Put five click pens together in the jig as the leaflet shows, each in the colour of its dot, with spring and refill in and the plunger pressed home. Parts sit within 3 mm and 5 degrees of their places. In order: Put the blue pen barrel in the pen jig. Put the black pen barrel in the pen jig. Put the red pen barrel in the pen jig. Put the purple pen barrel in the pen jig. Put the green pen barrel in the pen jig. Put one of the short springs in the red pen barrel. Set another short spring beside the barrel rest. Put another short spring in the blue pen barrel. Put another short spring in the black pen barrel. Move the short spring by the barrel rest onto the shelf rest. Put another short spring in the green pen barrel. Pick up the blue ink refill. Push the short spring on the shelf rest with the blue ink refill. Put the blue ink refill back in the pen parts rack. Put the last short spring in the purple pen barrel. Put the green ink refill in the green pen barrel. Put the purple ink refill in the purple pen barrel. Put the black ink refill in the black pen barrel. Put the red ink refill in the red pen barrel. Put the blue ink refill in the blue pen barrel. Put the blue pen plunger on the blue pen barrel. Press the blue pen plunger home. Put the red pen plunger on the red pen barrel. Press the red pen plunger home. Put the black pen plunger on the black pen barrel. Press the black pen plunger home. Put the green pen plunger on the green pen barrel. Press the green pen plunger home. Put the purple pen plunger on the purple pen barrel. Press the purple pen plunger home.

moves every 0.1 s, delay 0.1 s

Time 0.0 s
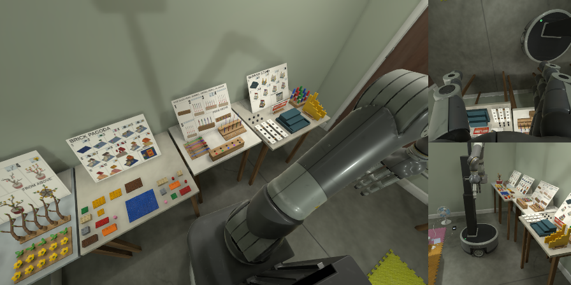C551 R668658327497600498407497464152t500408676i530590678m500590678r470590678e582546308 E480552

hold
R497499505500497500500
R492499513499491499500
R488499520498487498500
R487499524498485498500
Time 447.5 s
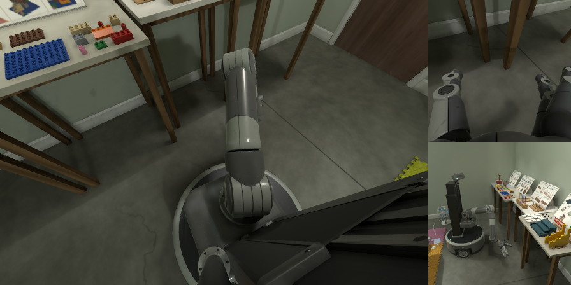C559 R554710456497551586600497506152t500407676i530624657m500591678r470622659e520585371 E475560

R551499504e529509502
R550499509501502500500e529511502
R549501513501502500500e529515501
R547503515502501500500e529519500
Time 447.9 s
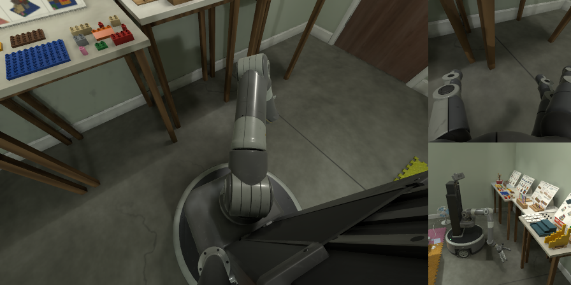C559 R576711458499550586600497503152t500407676i530624657m500591678r470622659e533590372 E475560

R547501517503501500500e529521500
R547499520503501500500e529523499
R546499522504500500500e530526497
R544499523504500500500e530529496
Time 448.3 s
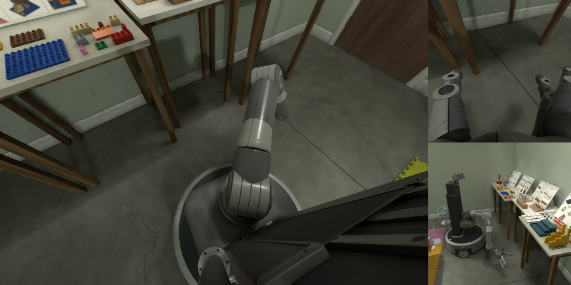C559 R597711467499547588600497502152t500407676i530624657m500591678r470622659e546599371 E475560

R541498524504500500500e528530495
R535499523504499500500e526531493
R530500521504500500500e521530493
R524500519503501500500
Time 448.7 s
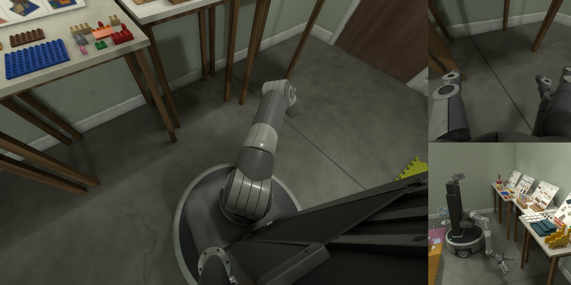C559 R614710477497542591600498504152t500407676i530624657m500591678r470622659e559612369 E475560

R512498512
R503500503
R499498501501500499500
hold
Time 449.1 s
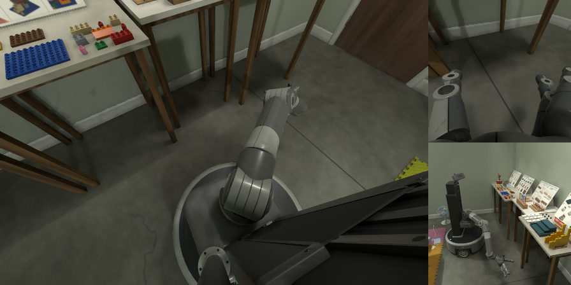C559 R619710481498540592600498504152t500407676i530624657m500591678r470622659e564620367 E475560

R500499498500501500500
R503498482498505501500
R506496465495509502500
R509494456494511502500e486459503
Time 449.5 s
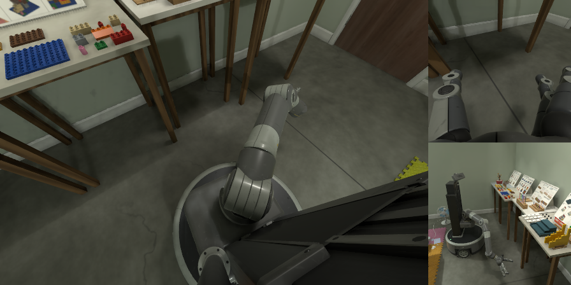C559 R620710475502542591600498499152t500407676i530624657m500591678r470622659e562616368 E475560

R510496454493512502500e485463502
R510497453493513502500e487466500
R509496452493513503500e489468498
R509497451493512503500e490472497
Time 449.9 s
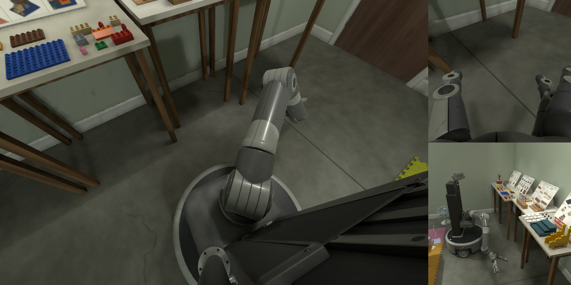C559 R624708455517550585598501480152t500407676i530624657m500591678r470622659e557599368 E475560

R511497451493512502500e491475496
R511499452493512502500e492478496
R511498452493512502500e493479496
R511497451493513502500
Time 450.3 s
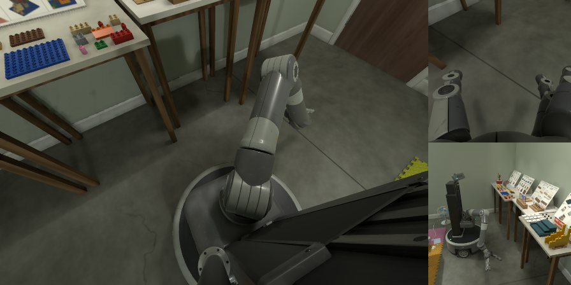C559 R629707433530559575592501462152t500407676i530624657m500591678r470622659e553587367 E475560

R511497450493513503500e504475489
R511498449493512503500e507476487
R512497449493512502500e503480489
R510497453493512502500e499484492
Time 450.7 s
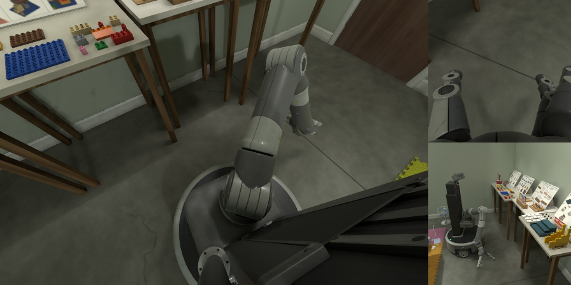C559 R634707413540566564585500447152t500407676i530624657m500591678r470622659e553578363 E475560

R508497458494511502500e498487494
R507498464495509502500e498490496
R507499470495507502500
R504500483497504501500
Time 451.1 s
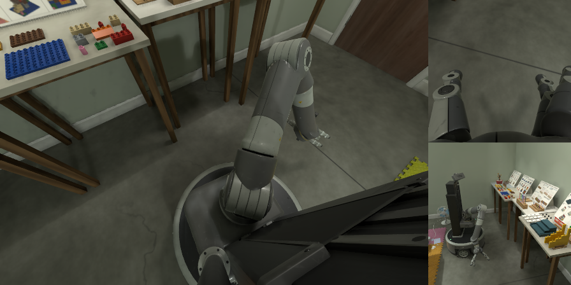C559 R638706392547573550575498433152t500407676i530624657m500591678r470622659e553572360 E475560

R502500495
hold
hold
R505500483499504501500
R510500465498507503500
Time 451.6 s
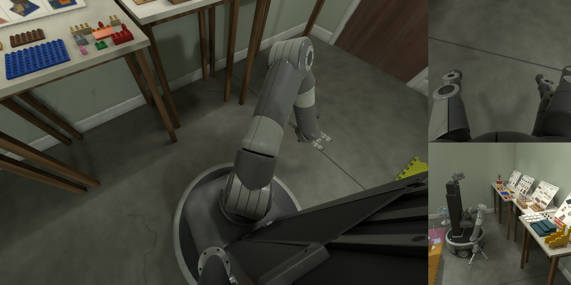C559 R639706389548574548573497432152t500407676i530624657m500591678r470622659e553571359 E475560

R512498457497508503500e521485481
R511497456496508503500e519484480
R510497455496509504500e516487483
R510499454497509504500e515490485
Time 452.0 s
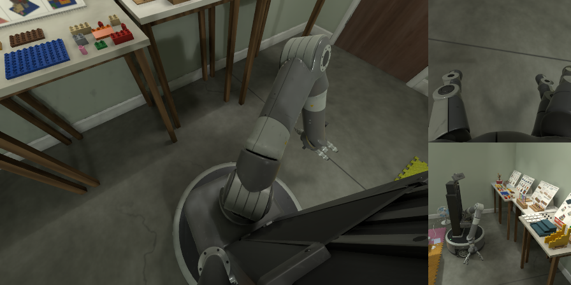C559 R643705372550577539565496424152t500407676i530624657m500591678r470622659e560565353 E475560

R511500453497509504500e518492483
R511500451497509504500e524488475
R510500453497510504500
R508501454497510505500
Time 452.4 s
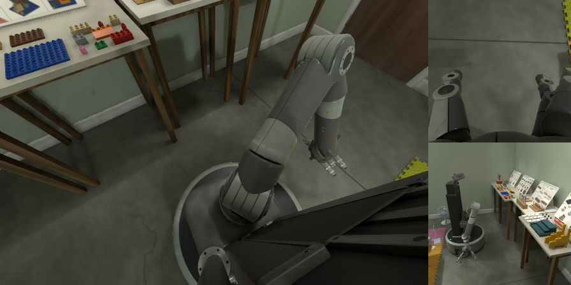C559 R648705351550582529554497416152t500407676i530624657m500591678r470622659e569561344 E475560

R506501453497511505500
R505499450498511505500e520487468
R502498452498511505500
R501498453498512505500e516487466
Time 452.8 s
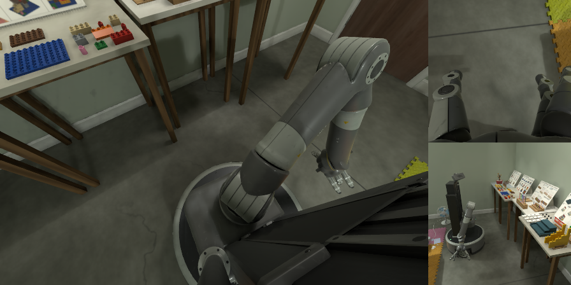C559 R651705329548586518539497408152t500407676i530624657m500591678r470622659e577556333 E475560

R502500457498511505500e517489465
R503501459498509505500e515493469
R502501466499508504500e512494473
R502499473499507503500e510493472
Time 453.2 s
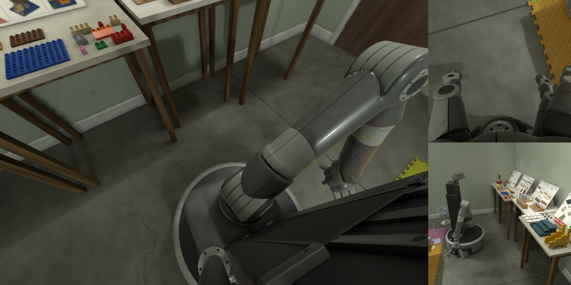C559 R651705309544590508524497403152t500407676i530624657m500591678r470622659e584552319 E475560

R502498484499504502500e505495481
Re501498493
hold
R500500500
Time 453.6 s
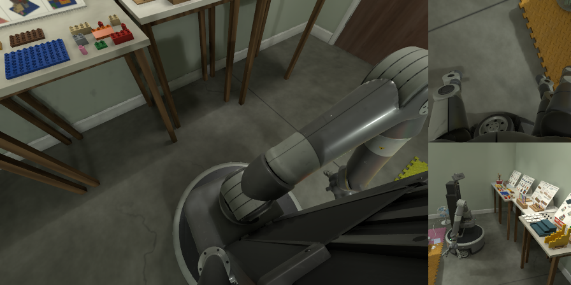C559 R652705302541591504518496402152t500407676i530624657m500591678r470622659e587550311 E475560

E502500
E514500
E538498
E569496
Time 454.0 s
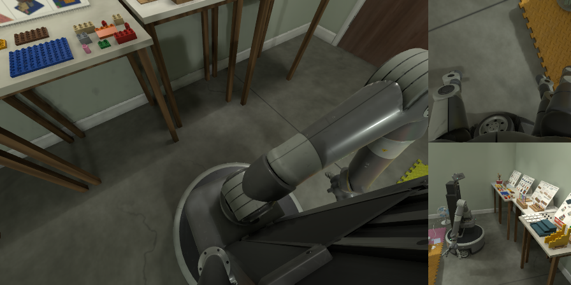C559 R653705299541591504517496401152t500407676i530624657m500591678r470622659e588550310 E476560

E600494
E626492
E645491
E655491
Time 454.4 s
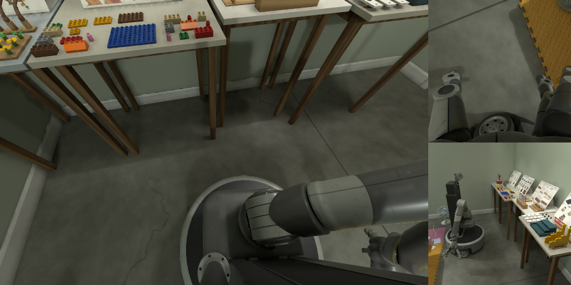C558 R666705225539591485472496404152t500407676i530624657m500591678r470622659e612551263 E502558

E655491
E645491
E626492
E600494
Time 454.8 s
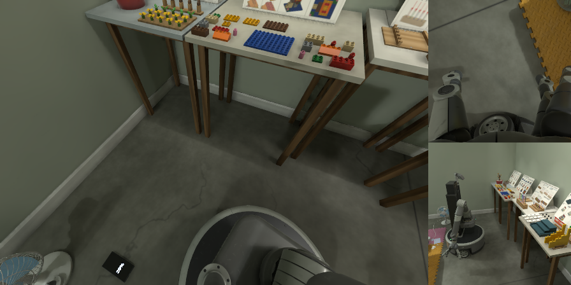C556 R633706134524591466423496436152t500407676i530624657m500591678r470622659e609551196 E536556

E568496
hold
hold
hold
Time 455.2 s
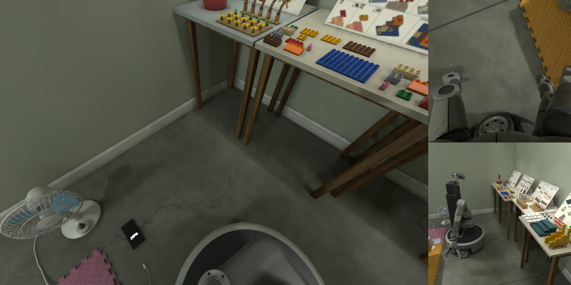C555 R588706093510591460405496468152t500407676i530624657m500591678r470622659e588552159 E557555

hold
hold
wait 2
B503500500
B513500500
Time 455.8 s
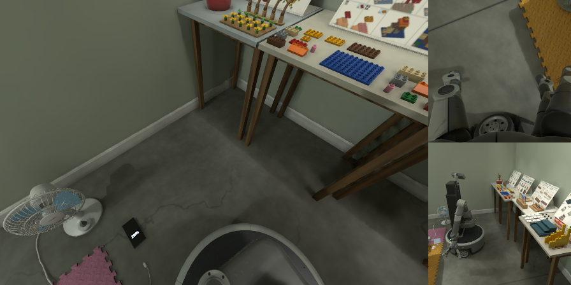C554 R587706092510591460405496469152t500407676i530624657m500591678r470622659e587552158 E557555

B527500500
B541500500
B551500501
B556500501
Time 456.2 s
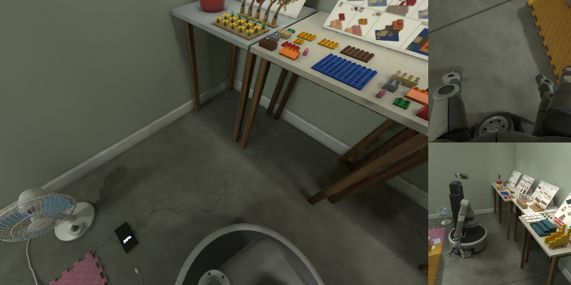C554 R587706092510591460405497469152t500407676i530624657m500591678r470622659e585552156 E557555

B555500501
B550500500
B541500500
B529500500
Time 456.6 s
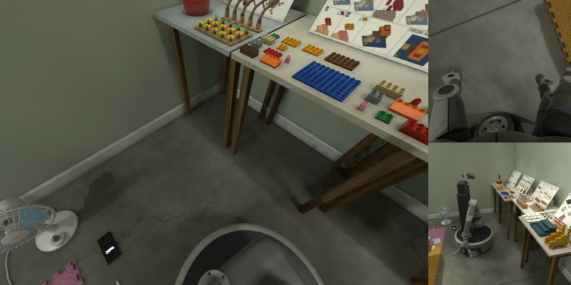C554 R587706092510591460405496469152t500407676i530624657m500591678r470622659e585552157 E557555

B514500500
hold
hold
hold
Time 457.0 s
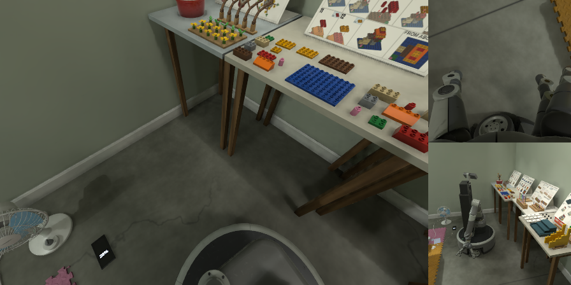C554 R587706092509591460405496469152t500407676i530624657m500591678r470622659e588552158 E557555

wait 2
R501500501 B500500499
hold
B500500498
R501500500 B500500497
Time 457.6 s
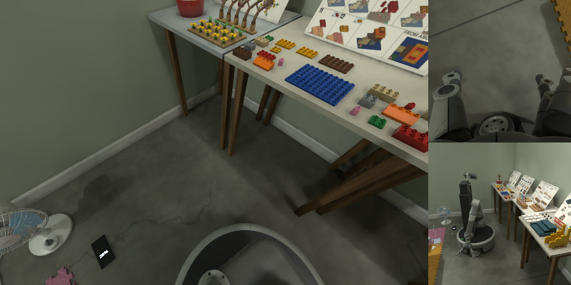C554 R587706093510591460405496469152t500407676i530624657m500591678r470622659e588552158 E557555

R502500500500499500500 B500500496
R502500501 B500500496
R502500501 B500500495
R503500502 B500500494
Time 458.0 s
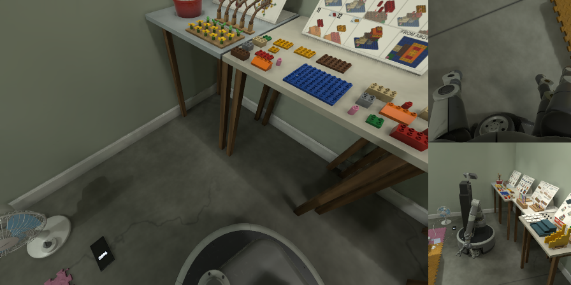C554 R588706093510591460405496468152t500407676i530624657m500591678r470622659e588552158 E557555

R504500502500499500500 B500500494
R504499502 B500500494
R504499502500499500500 B500500493
R505500502500498500500 B500500492
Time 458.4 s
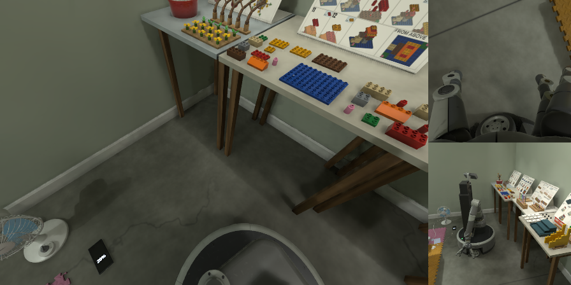C554 R589706094510591460406496467152t500407676i530624657m500591678r470622659e589552159 E557555

R506500503 B500500492
R506500503500499500500 B500500491
R506500503500498500500 B500500490
R506500503500498500500 B500500490
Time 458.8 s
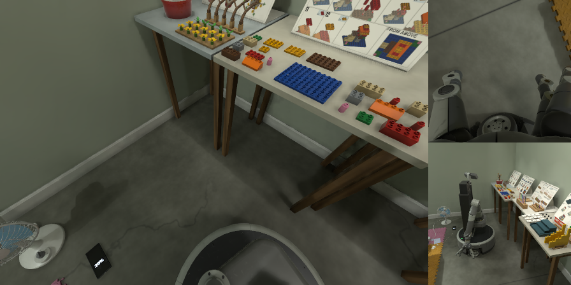C554 R592706095511591460406496465152t500407676i530624657m500591678r470622659e590551160 E557555

R507500504500498500500 B500500490
R508500505500498500500 B500500489
R508500505500498500500 B500500488
R508500505500498500500 B500500488
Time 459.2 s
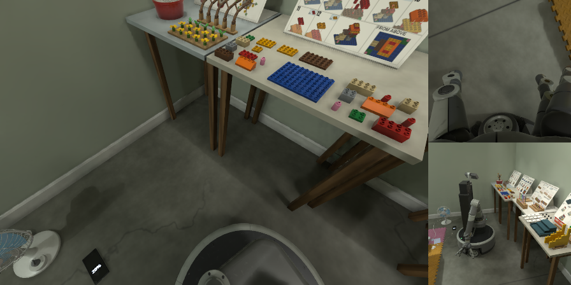C554 R595706097512591460408496462152t500407676i530624657m500591678r470622659e591551161 E557555

R509500505500498500500 B500500487
R509500505500497500500 B500500486
R509500506500497500500 B500500486
R510500506500497500500 B500500486
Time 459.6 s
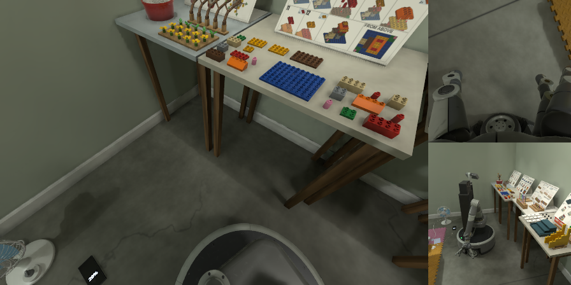C554 R599706099514591461409496458152t500407676i530624657m500591678r470622659e593551163 E557555

R511499507500497500500 B500500485
R511499507500497500500 B500500484
R511500507500497500500e507500506 B500500484
R511500507500497500500e507501506 B500500484
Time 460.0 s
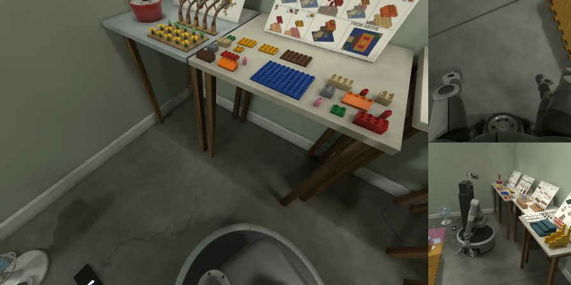C554 R604706102515591461411496454152t500407676i530624657m500591678r470622659e595551165 E557555

R511500508500497500500e506500506 B500500483
R512500509500497499500e505500506 B500500483
R512500509500497499500e505500506 B500500482
R512500509500497500500e505499506 B500500482
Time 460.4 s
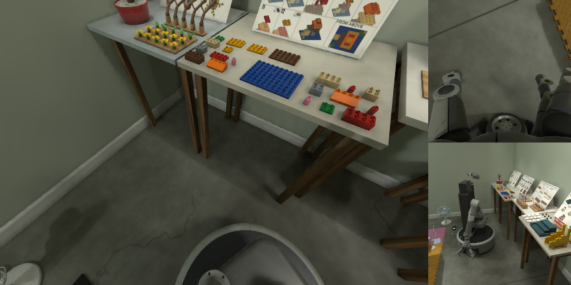C554 R609706106518591462413496450152t500407676i530624657m500591678r470622659e598551168 E557555

R512500509500496500500e505499506 B500500481
R513500510500496500500e506500507 B500500481
R513500511500496500500e505499507 B500500480
R513500511500496500500e505499507 B500500480
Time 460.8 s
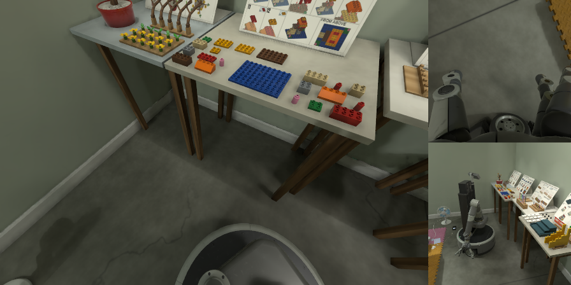C554 R615706110520591463416496446152t500407676i530624657m500591678r470622659e601551171 E557555

R512500511500496500500e505499507 B500500480
R513500512501496500500e505499508 B500500479
R513500512501496500500e506499508 B500500479
R513500512500496500500e505499508 B500500479
